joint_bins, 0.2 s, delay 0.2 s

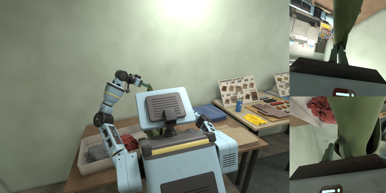R joints 109 24 -61 68 137 -75 -66, 579 -9 265, -26 92 -27, -96 -27 0, 29. L joints 146 24 -52 72 114 -84 -6, 505 40 571, 23 -81 -54, 96 27 0, 6. Torso joints 358. Base. Camera -447 202 906, 91 -13 -40, -18 -98 -9

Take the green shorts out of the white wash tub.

128 128 126 128 129 129 127 60 127 128 128 129 128 128 128 13 129 128 128 128
